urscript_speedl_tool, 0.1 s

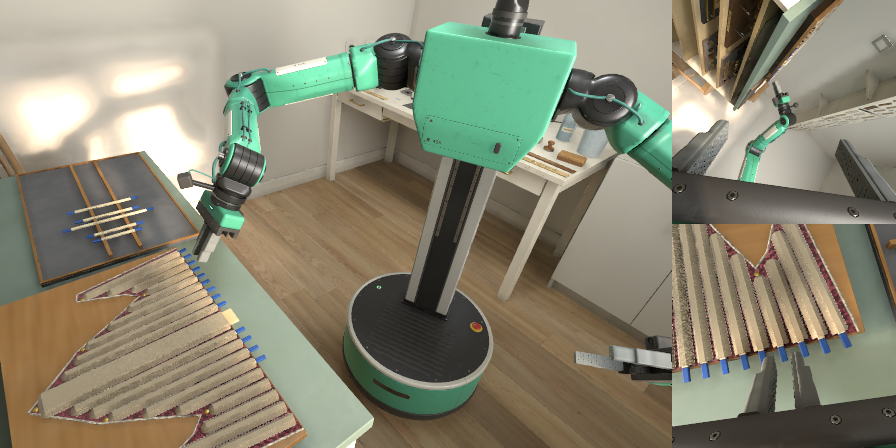R -240 543 635, -41 87 -29, -59 0 81, 16. L 466 501 392, -97 8 21, -19 -82 -54, 110. Base. Camera 628, 5 57 82, 100 -8 0

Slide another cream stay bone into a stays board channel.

speedl(in_tool([0.014, 0.223, 0.011, 0.00, 0.00, 0.00]), a=5) # right
rq_move(218) # right
speedl(in_tool([0.000, 0.000, 0.000, 0.00, 0.00, 0.00]), a=5) # left
rq_move(0) # left
set_base([0.000, 0.000, 0.00])
